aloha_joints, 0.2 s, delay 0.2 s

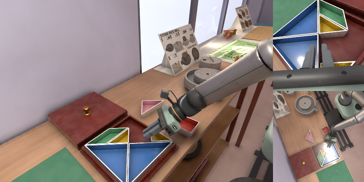R joints -84 51 -49 122 -32 -46 -120, 458 430 86, 50 62 -60, 73 -68 -10, 13. Torso joints 495. Base. Camera 155 775 554, 60 -60 -52, -73 -69 -5
[-1.465, 0.887, -0.854, 2.130, -0.566, -0.797, -2.103, 0.12, 0.495, 0.000, 0.000, 0.000]

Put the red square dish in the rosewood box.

[-1.306, 0.814, -0.934, 2.227, -0.937, -1.087, -2.230, 0.16, 0.495, 0.000, 0.000, 0.000]
